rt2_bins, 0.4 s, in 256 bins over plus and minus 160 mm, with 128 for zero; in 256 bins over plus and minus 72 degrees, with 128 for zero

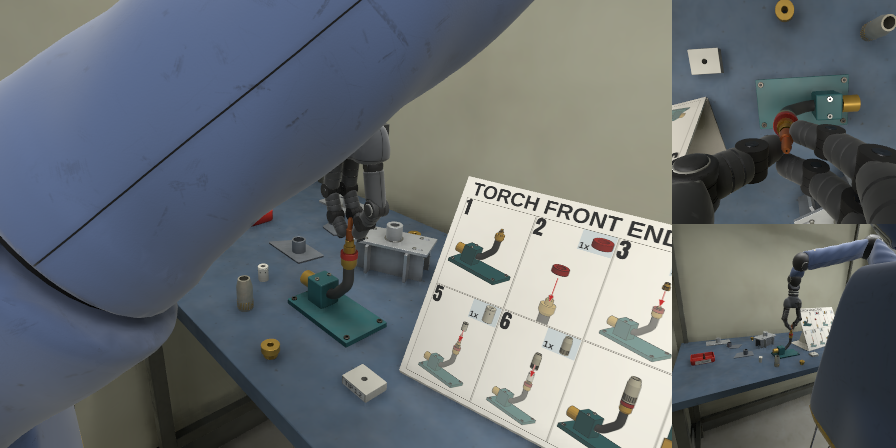R 597 51 179, 0 -1 -100, 2 100 -1, 0, tips 0 -11 176, 15 14 179, -15 4 175. Camera 177 -515 495, 51 76 -41, 83 -55 2

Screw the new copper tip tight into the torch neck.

0 126 125 128 128 127 55 254 128 128 128 128 128 128 128 128 128
